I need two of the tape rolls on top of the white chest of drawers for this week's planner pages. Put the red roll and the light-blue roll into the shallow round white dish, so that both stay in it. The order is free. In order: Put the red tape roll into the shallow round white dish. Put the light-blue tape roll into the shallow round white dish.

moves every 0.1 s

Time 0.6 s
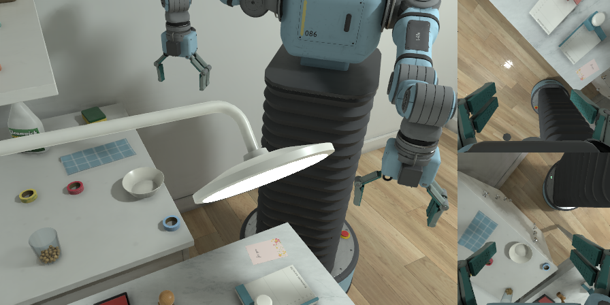C536 R466620499500600500595500468120e450552556 L577631385500600500405500533120e596592439

R500526500e499526500 L500526500e500525501
R501524500e500523500 L500524500e500523500
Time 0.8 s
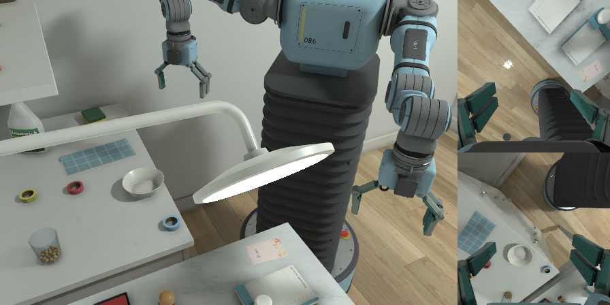C536 R465627499500600500595500468120e450557556 L577638384500600500405500533120e596597439

R501522500e500522500 L500522500e500523500
R501522500e500523500 L500522500e500523500
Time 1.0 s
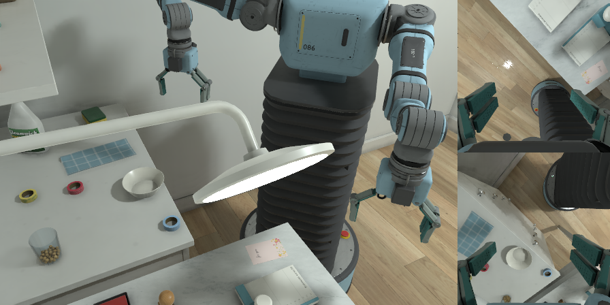C536 R466631499500600500595500468120e450562556 L577641384500600500405500533120e596602439

R500522500e500523500 L500522500e500523500
R500520500e500522500 L500521500e500522500
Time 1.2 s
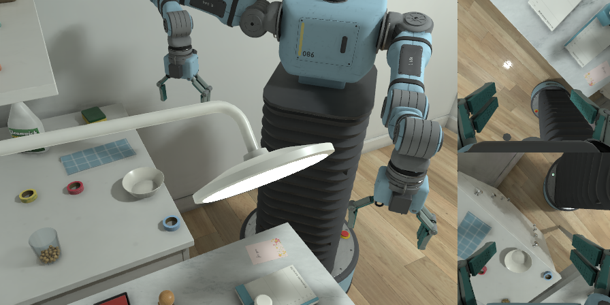C536 R466637499500600500595500468120e450567556 L577647384500600500405500533120e596607439

R500515500e501517501 L500516501e500519499
R500508500e501509501 L501508501e500512499
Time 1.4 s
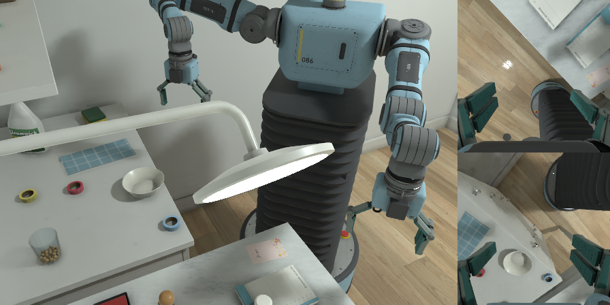C536 R466640499500600500595500468120e450571556 L577650385500600500405500533120e596611439

hold
hold
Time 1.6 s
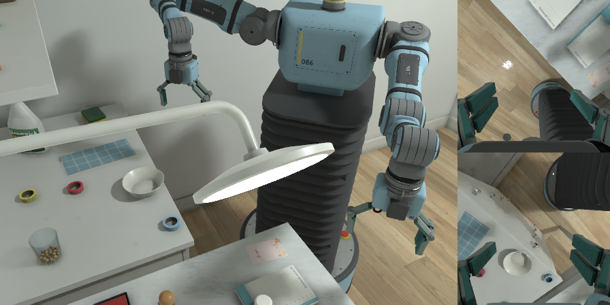C536 R466640499500600499595500468120e450571556 L577650385500600500405500533120e596612438

L500500500
hold
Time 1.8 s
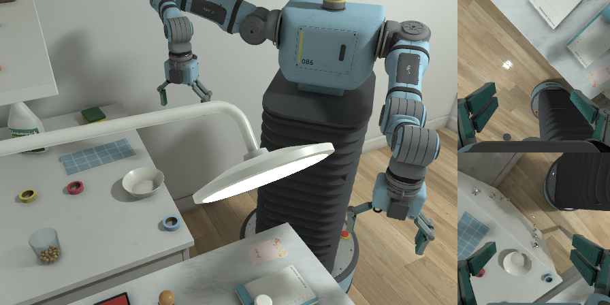C536 R466640499500600500595500468120e450571556 L577650385500600500405500533120e596612438

hold
R499500499
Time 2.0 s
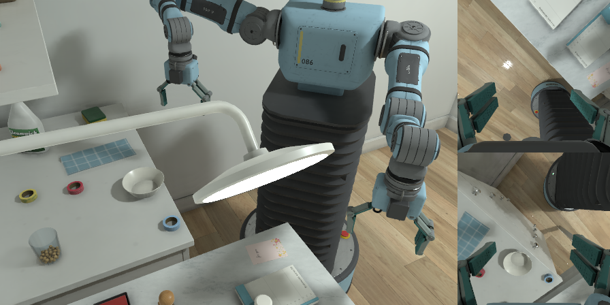C536 R466640499500600500595500468120e450571556 L577650385500600500405500533120e596612438

R495499495498497501500
R488498489494494502500
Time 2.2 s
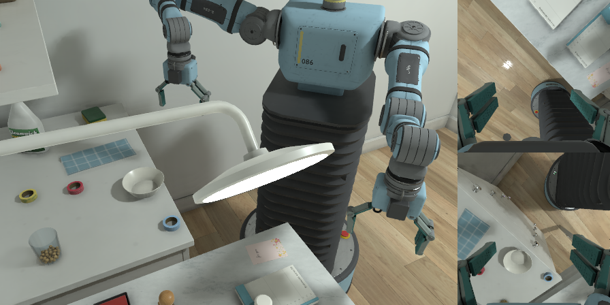C536 R464639497499600498596500471120e450570556 L577650385500600500405500533120e596612438

R480496482491490504500
R471494475489487506500
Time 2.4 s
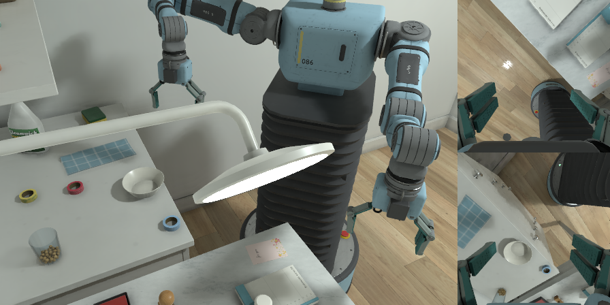C536 R459638493497600491598501478120e449575557 L577650385500600500405500533120e596612438

R463491471487484509500
R454488468485481513500
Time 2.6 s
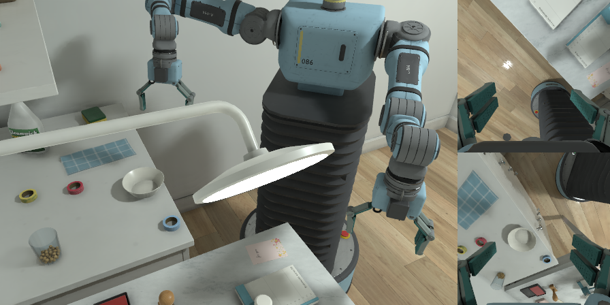C536 R451636487493598481599505490120e449577558 L577650385500600500405500533120e596612438

R447486468485479517500
R440486471487478520500e497534500
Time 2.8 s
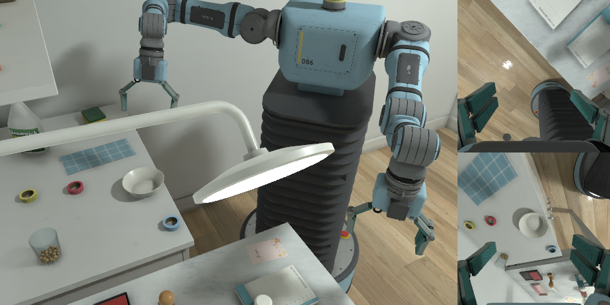C536 R440633481486594469599516505120e448584558 L577650385500600500405500533120e596612438

R436487475489478523500e497537495
R431489479492478527500e497540490
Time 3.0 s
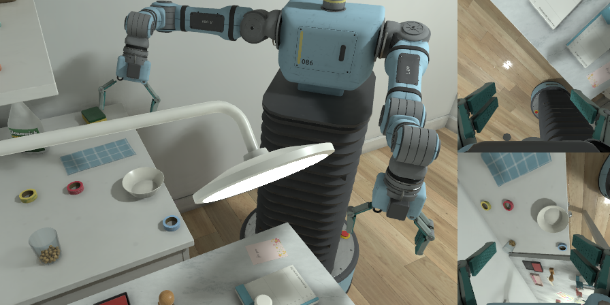C536 R426631476479589460593531520120e447591558 L577650385500600500405500533120e596612438

R431494485497480528500e499540487
R432500491502480529500
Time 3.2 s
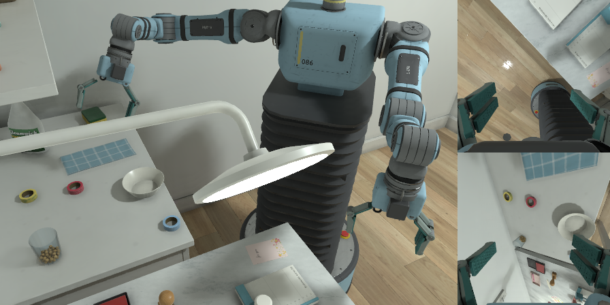C536 R412630474469584454581548533120e447600555 L577650385500600500405500533120e596612438

R438509496508481528500
R443518499513481527500
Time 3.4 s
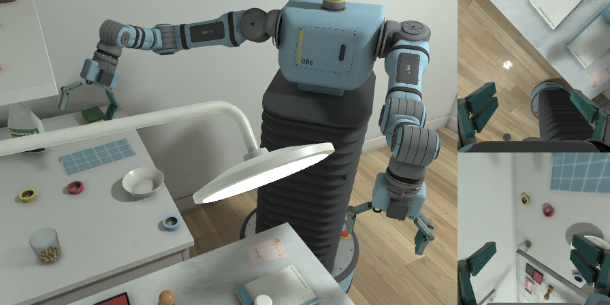C536 R399633473461580454565559548120e447607550 L577650385500600500405500533120e596612438

R453526500517481524500
R463533500521480521500
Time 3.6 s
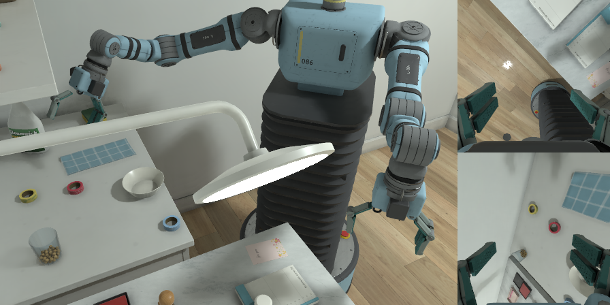C536 R390639473456580458547560565120e448614544 L577650385500600500405500533120e596612438

R474537498524478518500
R485539495525477514500
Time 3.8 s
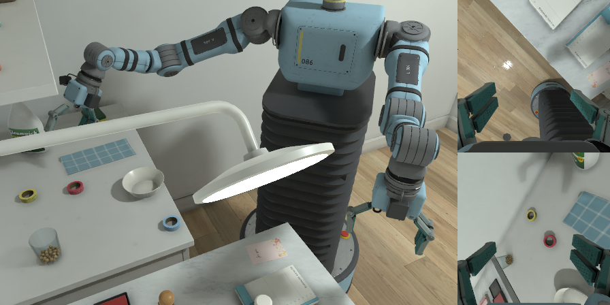C536 R385647472454581465528551581120e450619537 L577650385500600500405500533120e596612438

R493540492525476511500
R501537490524476509500
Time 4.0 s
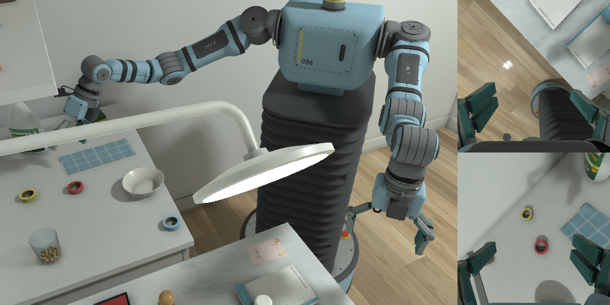C536 R384655471455584471509537592120e452622529 L577650385500600500405500533120e596612438

R507533489523476507500
R510529489522477504500
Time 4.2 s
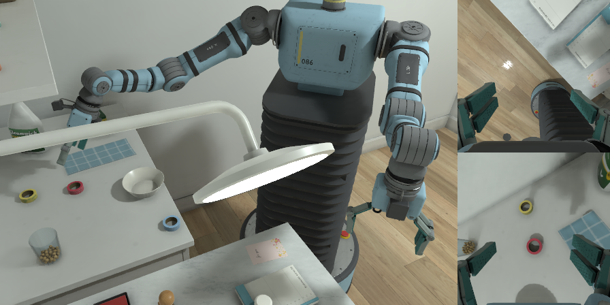C536 R386662468456587477491521597120e454624523 L577650385500600500405500533120e596612438

R511523489518479503500
R511518490515482502500
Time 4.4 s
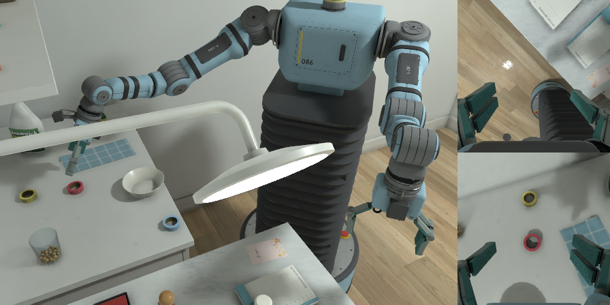C536 R388667466458589481476509597120e456625518 L577650385500600500405500533120e596612438

R510513492511486501500
R507508495507491500500
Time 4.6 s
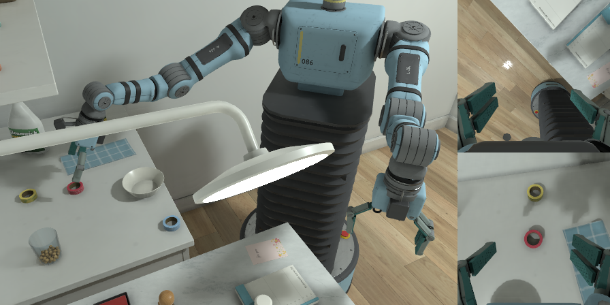C536 R390669465459590484469503595120e458625514 L577650385500600500405500533120e596612438

R503504497
R501501499501499500500
